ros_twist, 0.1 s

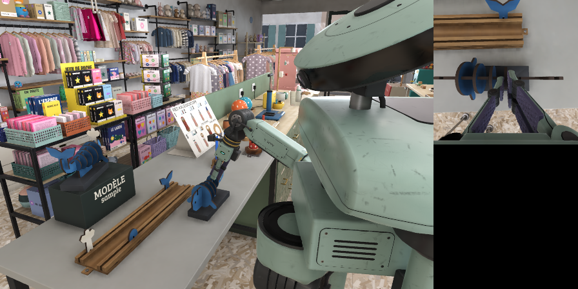R 441 -556 121, 39 -13 -91, -31 -95 0, 5. Base. Camera 305 430 586, 12 -94 -33, -99 -13 -1

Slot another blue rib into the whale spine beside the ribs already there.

twist: {linear: {x: 0.000, y: 0.000, z: -0.025}, angular: {x: 0.00, y: 0.00, z: 0.00}}
gripper: {position: 0.000}
cmd_vel: {linear: {x: 0.000, y: 0.000}, angular: {z: 0.00}}
